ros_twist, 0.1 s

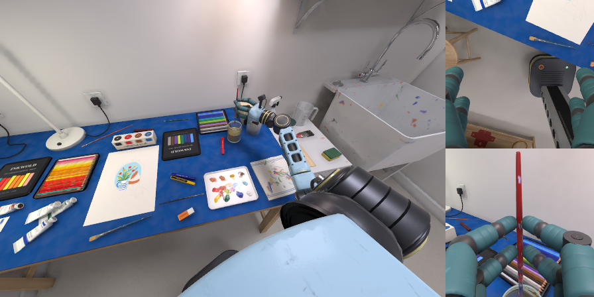R 581 -444 225, 97 26 -1, 26 -97 0, 3, tips 19 -10 131, 19 10 131, -19 10 131, -19 -10 131. L 465 327 404, 0 0 -100, 0 -100 0, 112, tips 19 66 131, 19 -66 131, -19 -66 131, -19 66 131. Base. Head -34 49. Camera 117 -44 614, 54 -37 -75, -56 -83 0

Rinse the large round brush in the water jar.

right_twist: {linear: {x: 0.001, y: 0.002, z: 0.016}, angular: {x: 0.00, y: 0.00, z: 0.00}}
right_gripper: {position: 0.000}
right_thumb: {thumb_x: 0.000, thumb_y: 0.000, thumb_z: 0.000}
right_index: {index_x: 0.000, index_y: 0.000, index_z: 0.000}
right_middle: {middle_x: 0.000, middle_y: 0.000, middle_z: 0.000}
right_ring: {ring_x: 0.000, ring_y: 0.000, ring_z: 0.000}
left_twist: {linear: {x: 0.000, y: 0.000, z: 0.000}, angular: {x: 0.00, y: 0.00, z: 0.00}}
left_gripper: {position: 0.112}
left_thumb: {thumb_x: 0.000, thumb_y: 0.000, thumb_z: 0.000}
left_index: {index_x: 0.000, index_y: 0.000, index_z: 0.000}
left_middle: {middle_x: 0.000, middle_y: 0.000, middle_z: 0.000}
left_ring: {ring_x: 0.000, ring_y: 0.000, ring_z: 0.000}
cmd_vel: {linear: {x: 0.000, y: 0.000}, angular: {z: 0.00}}
head: {pan: 0.00, tilt: 0.00}
